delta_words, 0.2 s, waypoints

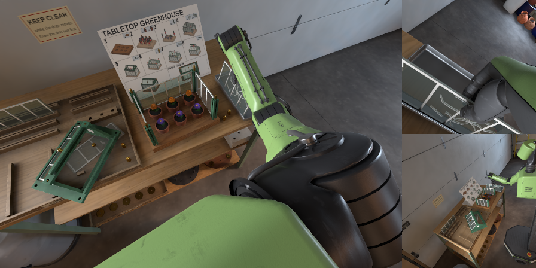R 154 568 577, -15 99 -8, 90 17 41, 3, tips 15 38 125, 24 56 126, 6 56 125, -10 38 59. Base. Camera 676, 0 87 49, 100 0 0

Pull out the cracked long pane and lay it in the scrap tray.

R right 10 down 6 away 4 tipaway 0 open 12t500492500i500508500m500508500r500500502 B500500500
